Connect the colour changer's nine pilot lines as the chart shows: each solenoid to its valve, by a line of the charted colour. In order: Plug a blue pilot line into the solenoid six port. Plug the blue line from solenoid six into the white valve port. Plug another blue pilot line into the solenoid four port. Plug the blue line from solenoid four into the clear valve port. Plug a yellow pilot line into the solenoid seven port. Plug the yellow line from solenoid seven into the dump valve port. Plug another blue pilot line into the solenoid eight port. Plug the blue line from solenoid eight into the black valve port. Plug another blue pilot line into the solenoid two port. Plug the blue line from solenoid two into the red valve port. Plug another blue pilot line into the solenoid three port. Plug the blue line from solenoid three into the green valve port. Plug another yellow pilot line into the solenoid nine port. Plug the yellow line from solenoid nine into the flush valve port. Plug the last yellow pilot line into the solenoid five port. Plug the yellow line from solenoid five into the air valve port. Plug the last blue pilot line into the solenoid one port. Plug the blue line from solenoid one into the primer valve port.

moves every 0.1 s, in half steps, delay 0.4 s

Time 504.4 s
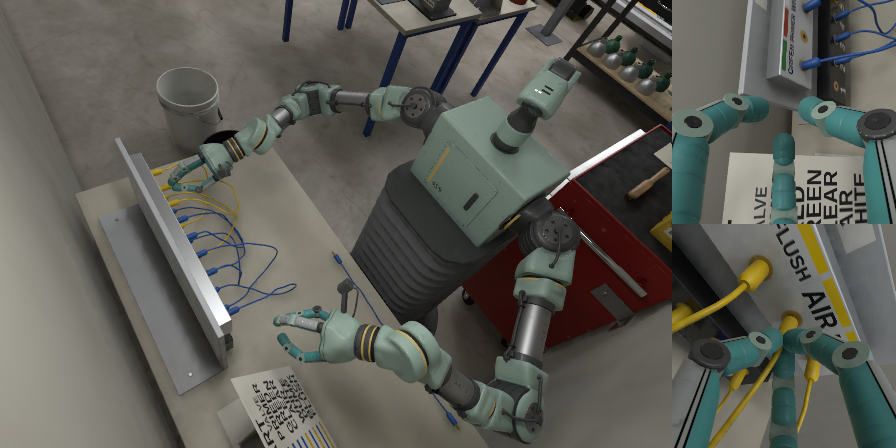C556 R440707401421531447439452563002t500491647i506504646m491505647e522701492 L512681307418550528548533582026t500521647i518490646m482489647e621682274

R495498495
R500498498
R504498500
R506498501
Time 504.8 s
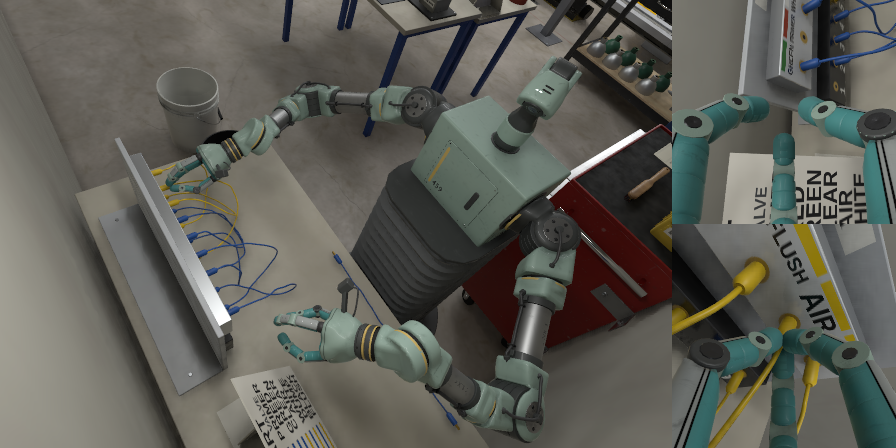C556 R438707401421531447439451563002t500490647i506503646m491504647e521702490 L512681307418550528548533582026t500521647i518490646m482489647e621683275

R506498501
hold
hold
hold
